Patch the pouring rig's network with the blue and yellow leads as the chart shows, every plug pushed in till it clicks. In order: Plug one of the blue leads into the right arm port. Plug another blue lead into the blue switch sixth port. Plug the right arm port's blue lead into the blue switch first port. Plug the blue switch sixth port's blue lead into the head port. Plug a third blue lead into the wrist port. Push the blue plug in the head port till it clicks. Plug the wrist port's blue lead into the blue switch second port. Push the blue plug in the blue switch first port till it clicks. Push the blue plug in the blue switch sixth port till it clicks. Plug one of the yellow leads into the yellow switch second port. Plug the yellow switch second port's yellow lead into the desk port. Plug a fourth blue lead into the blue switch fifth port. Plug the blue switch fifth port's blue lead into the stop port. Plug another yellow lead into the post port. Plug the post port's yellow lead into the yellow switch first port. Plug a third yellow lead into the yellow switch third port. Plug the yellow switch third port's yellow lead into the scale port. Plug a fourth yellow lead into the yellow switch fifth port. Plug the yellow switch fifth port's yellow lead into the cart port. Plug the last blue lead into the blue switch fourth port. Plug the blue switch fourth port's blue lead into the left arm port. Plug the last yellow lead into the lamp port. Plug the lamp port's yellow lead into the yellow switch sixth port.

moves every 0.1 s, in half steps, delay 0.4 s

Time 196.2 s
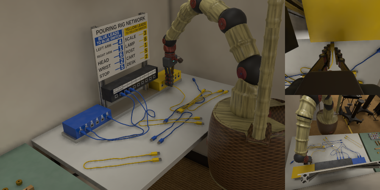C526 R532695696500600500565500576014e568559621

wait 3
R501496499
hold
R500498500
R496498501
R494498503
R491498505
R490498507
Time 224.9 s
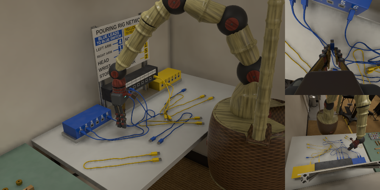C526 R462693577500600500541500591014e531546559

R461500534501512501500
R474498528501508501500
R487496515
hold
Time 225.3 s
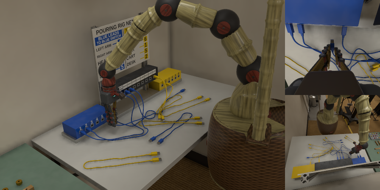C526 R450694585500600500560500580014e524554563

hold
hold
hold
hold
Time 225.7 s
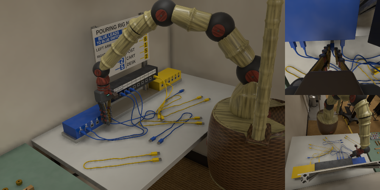C526 R443695591500600500565500576014e521558566

hold
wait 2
R503496503
R503496506
R503496506
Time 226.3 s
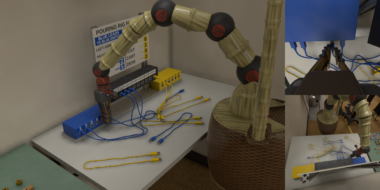C526 R443695591500600500565500576014e521558566

R501496504
R498496504
R497496506
R496496507
R496498507
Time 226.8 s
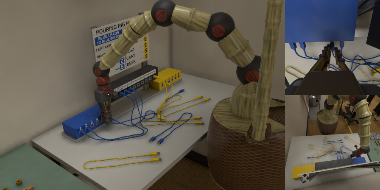C526 R443695591500600500565500576014e521558566

R496498507
R496498507
hold
R498498507
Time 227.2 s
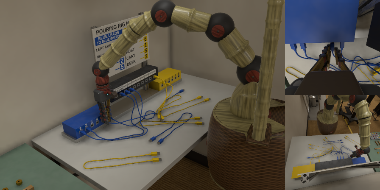C526 R442695592500600500565500576014e521559566

hold
hold
R497498506
R494498508501502501500
R491498511
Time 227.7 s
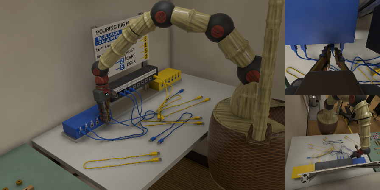C526 R442695592500600500564500576014e520560567

R488498514
R488498514503500503500
R488500514504500504500
R487500515
R485500517
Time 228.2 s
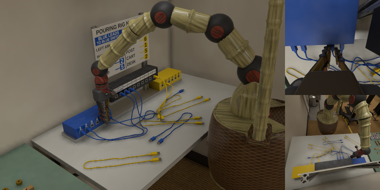C526 R441695593500600500565500576014e520561567

hold
hold
hold
R491498511503502506500
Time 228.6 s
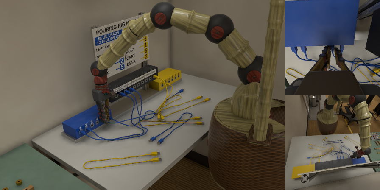C526 R441695593500600500565499576014e519562567

R497496506
R504496502501502504500
R509496497501500501500
hold
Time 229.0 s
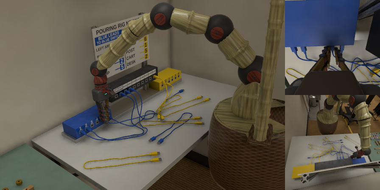C526 R440695593501600500565499576014e518562568

hold
R506496500500502500500
R503496503500502500515
R503496503500502500507
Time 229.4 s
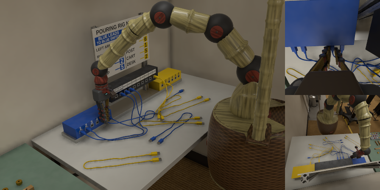C526 R441695593500600500565500576014e520561567

hold
hold
hold
hold
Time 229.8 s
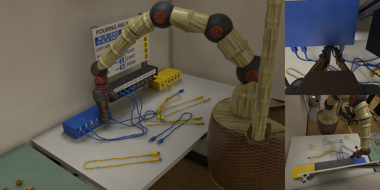C526 R441695593500600500565500576014e520560567

hold
hold
hold
hold
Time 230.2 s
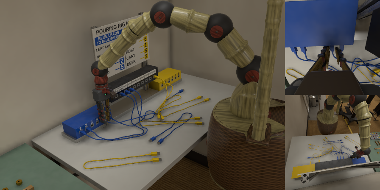C526 R441695593500600500565500576021e520560567

hold
hold
R504496502
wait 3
R504476499
R510456496
R532442484500502500500
R559450469500506500500
R576462461500512500500
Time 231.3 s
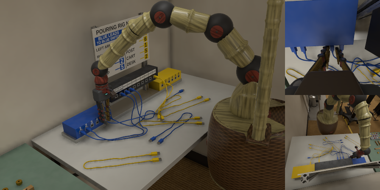C526 R441695593500600500565500576021e520560567

R583472460500514500500
R587480461499516499500
R587480467499518499500
R591480483499522499500
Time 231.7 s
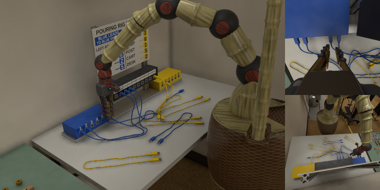C526 R448685589499600501567500574021e526551564

R595480498499524499500
R594482518499526499500
R593486531499524499500
R587486542499524499500
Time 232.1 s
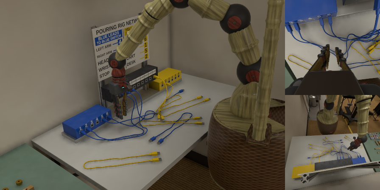C526 R466682582499600501576500565021e537540560

R584488547500524497500
R579488552500524497500
R579492554500524497500
R578494559501526499500
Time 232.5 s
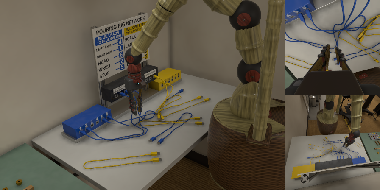C526 R485679586499600500586501551021e549532560

R579496560501526499500
R578496561501528499500
R576496563501528499500
R575498564501528499500
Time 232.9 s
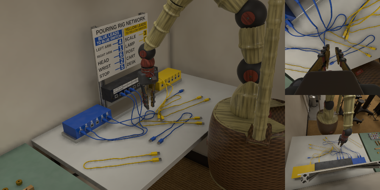C526 R500677597499600500594501535021e559528564

R573500566501528499500
R572504567501528499500
R570504568501528499500
R568506568501528499500
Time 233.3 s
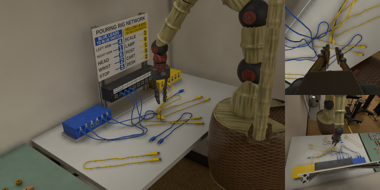C526 R516677609499600500599501516021e567526569

R565506571501528499500
R560506575501528499500
R556506579501530499500
R552508581501530499500
